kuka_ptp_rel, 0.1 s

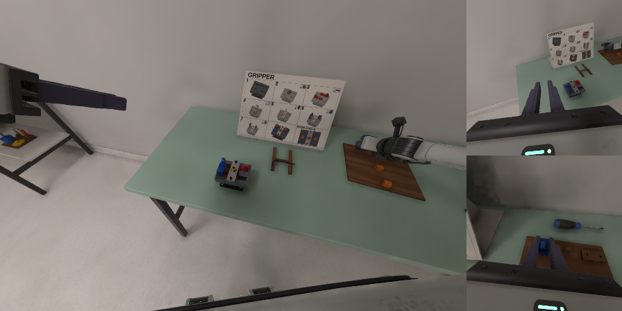R joints 86 74 -120 76 -149 24 84, 586 -643 48, 69 -36 -63, -46 -89 0, 23. L joints 77 72 -41 134 -94 72 32, 455 191 376, 69 -43 -58, -53 -85 0, 19. Torso joints 342. Base. Head -7 48. Camera 149 -9 529, 67 -8 -74, -11 -99 0

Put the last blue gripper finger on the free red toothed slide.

R: PTP_REL {A1 0.82, A2 1.25, A3 0.80, A4 3.21, A5 -0.37, A6 2.50, A7 -0.38}
R: GRIP(0.0)
L: PTP_REL {A1 -0.01, A2 0.06, A3 0.03, A4 0.03, A5 0.04, A6 -0.03, A7 -0.01}
